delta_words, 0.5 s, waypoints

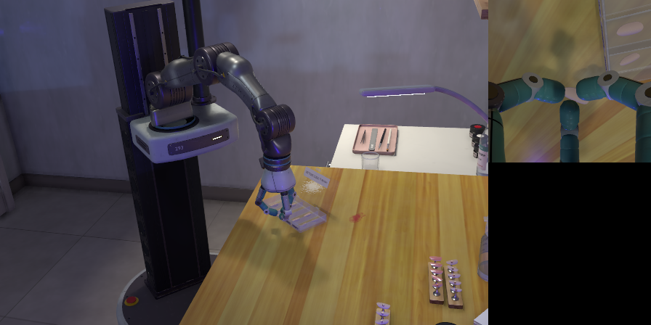R 31 660 1098, 0 100 0, 98 1 -20, 11, tips 0 -11 110, 11 6 111, -11 7 111. Camera 708, -3 43 90, 100 8 0

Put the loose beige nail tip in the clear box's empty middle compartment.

R right 24 up 6 away 57 ccw 31 close 11t500501500i495497496m506497496
